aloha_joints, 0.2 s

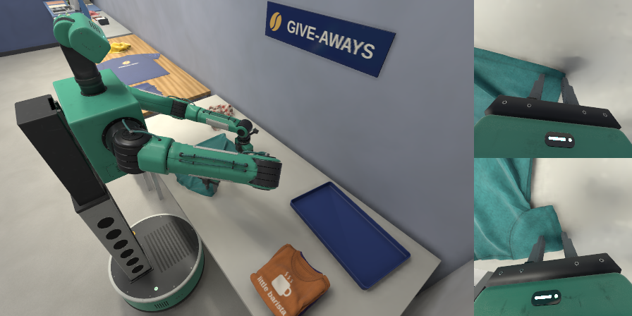R joints 80 42 -126 129 -125 64 -111, 351 -182 21, 0 0 -100, 47 -88 0, 34. L joints 58 -3 -75 61 54 -87 57, 613 -105 22, 0 0 -100, -6 -100 0, 34. Torso joints 708. Base. Camera 3 -874 950, 43 59 -69, 80 -59 0
[1.010, -0.056, -1.307, 1.056, 0.938, -1.523, 0.993, 0.31, 1.401, 0.738, -2.192, 2.243, -2.185, 1.112, -1.931, 0.31, 0.708, 0.000, 0.000, 0.000]

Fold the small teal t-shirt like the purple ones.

[1.004, -0.059, -1.309, 1.045, 0.934, -1.514, 0.989, 0.31, 1.393, 0.735, -2.194, 2.236, -2.192, 1.108, -1.930, 0.31, 0.708, 0.000, 0.000, 0.000]
